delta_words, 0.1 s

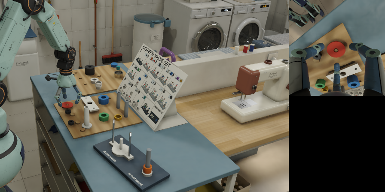R -325 859 1477, 0 100 0, 56 0 83, 73, tips 0 -45 146, 39 22 146, -38 22 146. Base. Camera 902, 3 48 88, 100 -6 0

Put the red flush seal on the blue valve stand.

R down 12 tipaway 0 open 1t500500500i500501500m500501500
